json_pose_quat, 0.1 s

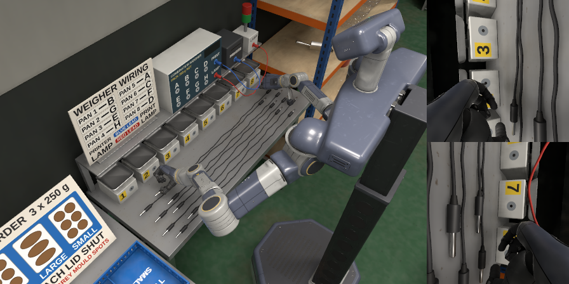R 559 -423 33, 41 -58 -70, 82 58 0, 13, tips 18 27 106, 18 67 108, 6 43 74, -10 40 66, -21 39 60. L 570 369 31, 40 58 -71, -82 57 0, 14, tips 17 -27 106, 17 -67 108, 6 -44 74, -10 -40 66, -22 -39 59. Base. Camera -145 917 1236, 42 -53 -74, -79 -62 -1
{"right": {"position": [0.559, -0.423, 0.033], "rotation": [0.342, 0.425, 0.819, -0.177], "gripper": 0.013, "thumb": [0.018, 0.027, 0.106], "index": [0.018, 0.067, 0.108], "middle": [0.006, 0.043, 0.074], "ring": [-0.010, 0.040, 0.066], "little": [-0.021, 0.039, 0.060]}, "left": {"position": [0.570, 0.369, 0.031], "rotation": [0.337, -0.429, 0.819, 0.177], "gripper": 0.014, "thumb": [0.017, -0.027, 0.106], "index": [0.017, -0.067, 0.108], "middle": [0.006, -0.044, 0.074], "ring": [-0.010, -0.040, 0.066], "little": [-0.022, -0.039, 0.059]}, "base": [0.000, 0.000, 0.000]}

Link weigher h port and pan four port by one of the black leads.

{"right": {"position": [0.560, -0.424, 0.032], "index": [0.018, 0.067, 0.107], "middle": [0.006, 0.044, 0.074], "little": [-0.022, 0.039, 0.060]}, "left": {"position": [0.569, 0.369, 0.030], "index": [0.017, -0.067, 0.107], "ring": [-0.010, -0.040, 0.065], "little": [-0.021, -0.039, 0.059]}}
